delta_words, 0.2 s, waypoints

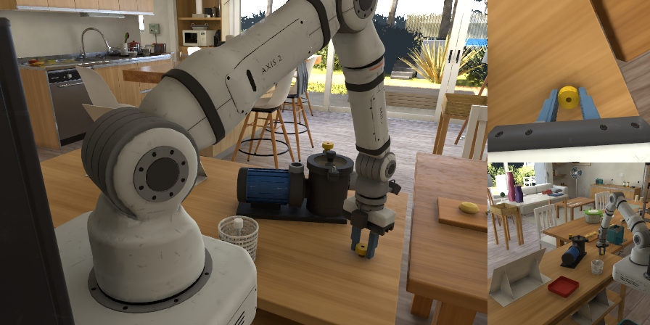R 295 509 731, 0 100 -1, 62 0 -79, 32. Base. Camera 528, 0 36 93, 100 -1 0

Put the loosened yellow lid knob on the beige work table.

R right 0 tipaway 0 open 19 B500500500
